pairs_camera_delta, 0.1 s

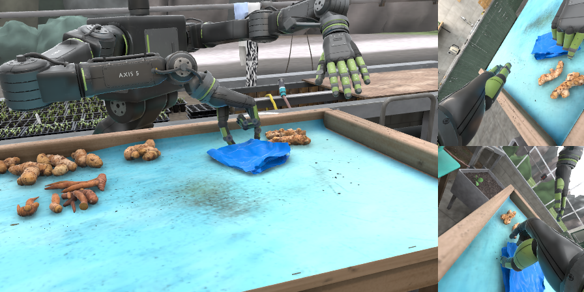R 60 -17 888, 27 93 23, 91 -33 25, 30, tips 16 15 125, 15 77 126, 6 43 74, -10 40 66, -22 39 60. L 272 -119 888, 16 94 29, 15 -31 94, 29, tips 55 -104 75, 27 -143 97, 4 -153 102, -18 -145 98, -40 -123 85. Camera 1181, -5 -95 -31

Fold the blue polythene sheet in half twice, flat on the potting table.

R: position x=+0 y=+4 z=+1 rotation rx=-1.1 ry=-1.0 rz=+3.3 grip=+5 thumb thumb_x=+0 thumb_y=-6 thumb_z=+0 index index_x=+0 index_y=+0 index_z=+0 middle middle_x=+0 middle_y=+0 middle_z=+0 ring ring_x=+0 ring_y=+0 ring_z=+0 little little_x=+0 little_y=+0 little_z=+0 | L: position x=+0 y=+0 z=+0 index index_x=+0 index_y=+0 index_z=+0 middle middle_x=+1 middle_y=+0 middle_z=+0 ring ring_x=+0 ring_y=+0 ring_z=+0 little little_x=+0 little_y=+1 little_z=+1
